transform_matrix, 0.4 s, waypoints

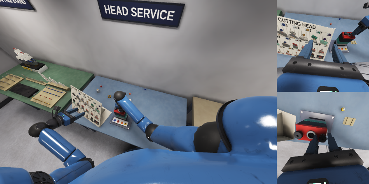R 475 25 997, 0 0 -100, -22 -97 1, 33. L 491 341 1101, 61 -55 -57, -67 -74 0, 64. Base. Camera 102 -17 1745, 58 -14 -80, -24 -97 0
right matrix: 0.975 -0.223 -0.003 0.475 -0.223 -0.975 -0.004 0.025 -0.002 0.005 -1.000 0.997; gripper: 0.033
left matrix: 0.427 -0.672 0.605 0.491 -0.384 -0.741 -0.551 0.341 0.819 0.003 -0.574 1.101; gripper: 0.064
base: 0.000 0.000 0.000

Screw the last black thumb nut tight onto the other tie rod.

right matrix: 0.999 0.052 -0.002 0.476 0.052 -0.999 -0.005 0.025 -0.003 0.005 -1.000 0.997; gripper: 0.000
